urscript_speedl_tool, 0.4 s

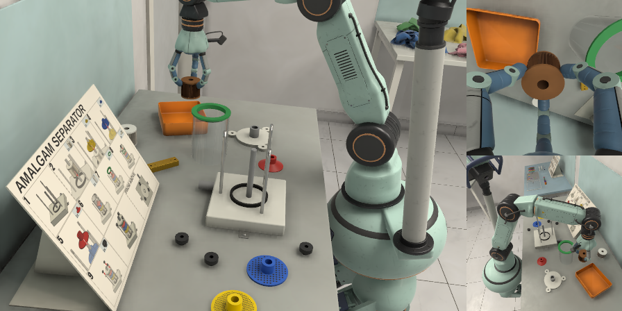R -86 497 1257, 0 100 -1, -14 -1 -99, 49, tips 0 -34 146, 27 16 146, -29 15 146. Base. Camera 685, 4 51 86, 100 -7 0

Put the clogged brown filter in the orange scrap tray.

speedl(in_tool([-0.073, -0.170, 0.131, 0.01, 0.01, -0.06]), a=5)
rq_move(193)
set_thumb([0.000, 0.000, 0.000])
set_index([0.000, 0.000, 0.000])
set_middle([0.000, 0.000, 0.000])
set_base([0.000, 0.000, 0.000])
